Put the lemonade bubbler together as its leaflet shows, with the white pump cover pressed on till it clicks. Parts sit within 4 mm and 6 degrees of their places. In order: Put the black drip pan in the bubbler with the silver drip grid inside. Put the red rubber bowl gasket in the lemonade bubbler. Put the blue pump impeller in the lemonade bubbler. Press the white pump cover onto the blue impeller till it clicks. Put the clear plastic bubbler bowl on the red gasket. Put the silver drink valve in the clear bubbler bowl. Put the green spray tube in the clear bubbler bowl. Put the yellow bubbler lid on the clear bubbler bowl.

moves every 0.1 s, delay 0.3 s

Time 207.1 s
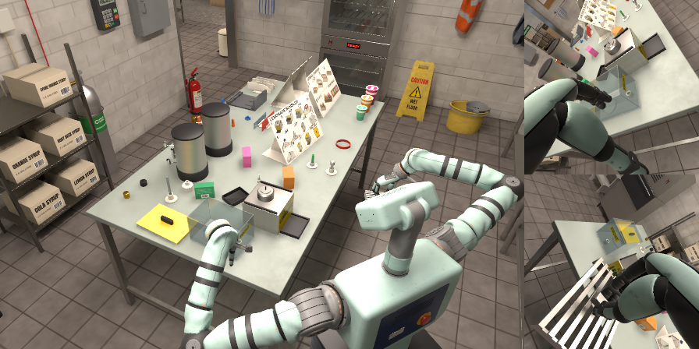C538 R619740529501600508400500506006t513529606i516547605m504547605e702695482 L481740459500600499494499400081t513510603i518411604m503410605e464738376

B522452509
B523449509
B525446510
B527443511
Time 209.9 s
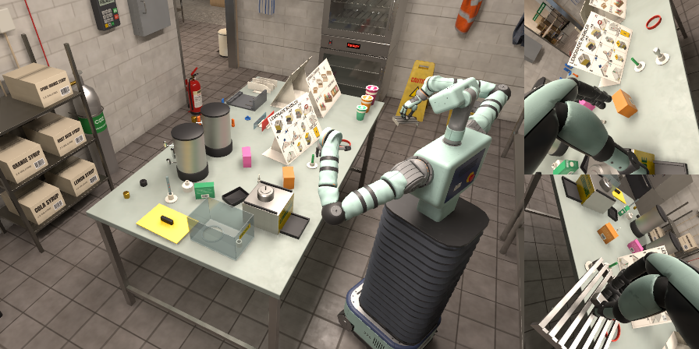C538 R689740680499600508401500485006t513529606i516547605m504547605e779695654 L568740582500600500516500401081t513510603i518411604m503410605e568738499

B502497494
B507496482
B512492467
B517488453
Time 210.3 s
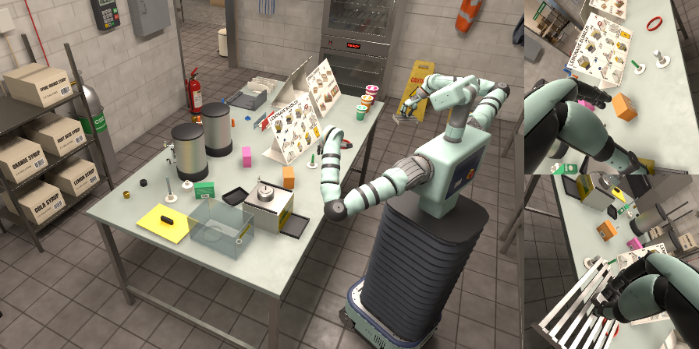C538 R691739682499600509401500486006t513529606i516547605m504547605e781695657 L570740586500600500514500401081t513510603i518411604m503410605e570738503

B521485442
B523483436
B524482433
B524483435
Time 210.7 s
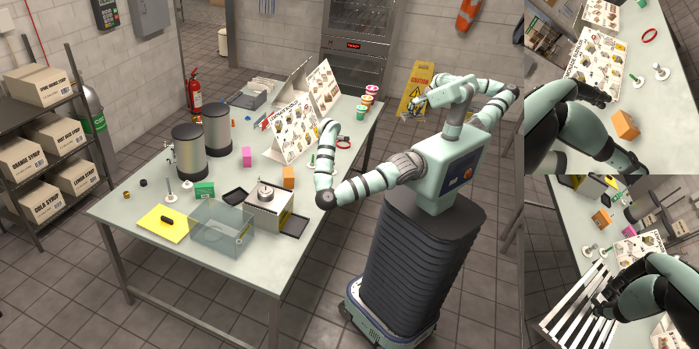C538 R706739689500600509400500499006t513529606i516547605m504547605e792695652 L573740610500600500502500400081t513510603i518411604m503410605e562738529

B521485441
B517487452
B513491465
B508495480
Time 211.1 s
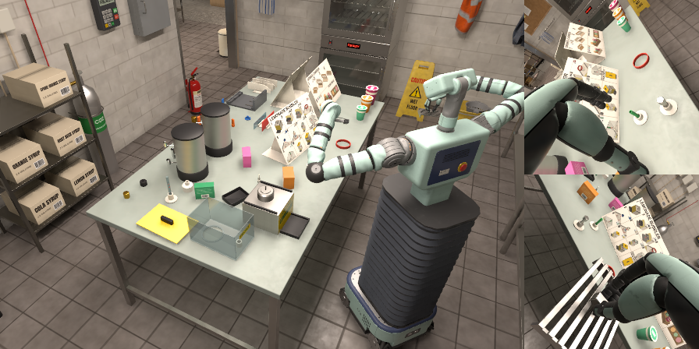C538 R734740697502600508402500521006t513529606i516547605m504547605e808695642 L587740648500600499480499402081t513510603i518411604m503410605e558738567

hold
hold
hold
hold
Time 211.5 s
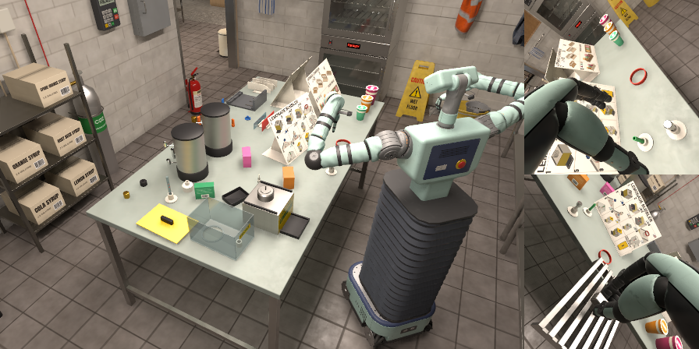C538 R741740698502600508403500526006t513529606i516547605m504547605e814695638 L592740657500600499475499403081t513510603i518411604m503410605e559738580

hold
hold
hold
hold
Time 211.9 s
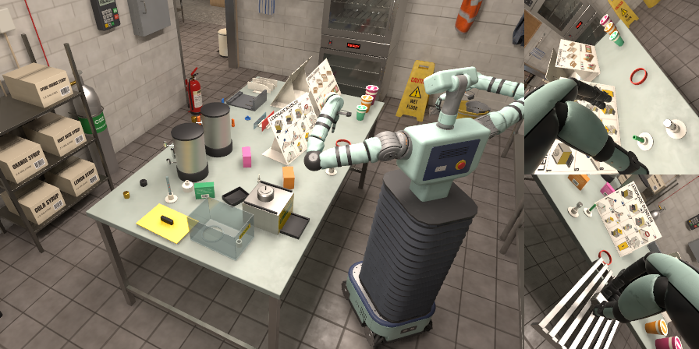C538 R740739697503600508403500525006t513529606i516547605m504547605e813695639 L591740656500600500475500403081t513510603i518411604m503410605e559738580

hold
hold
hold
R500498499 L500498499
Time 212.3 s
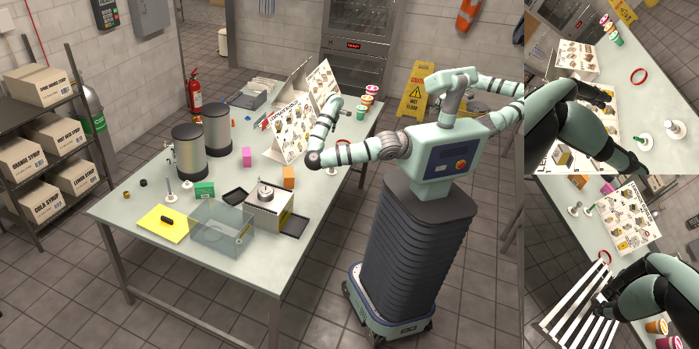C538 R740740697502600508403500525006t513529606i516547605m504547605e813695639 L591740656500600500475500403081t513510603i518411604m503410605e559738580

Re499504500 Le498500502
R501497499e499506499 Le496500503
Re499508499 L500498499e496500503
Re498508499 Le496500503
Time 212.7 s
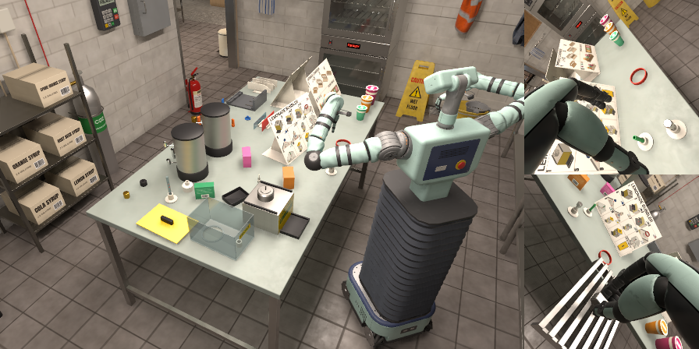C538 R740740697502600508403500525006t513529606i516547605m504547605e813696639 L591740656500600500475500403081t513510603i518411604m503410605e559738580

Re498509499 Le496501503
Re498511499 Le495501503
Re497512499 Le496500503
Re497514500 Le496501504
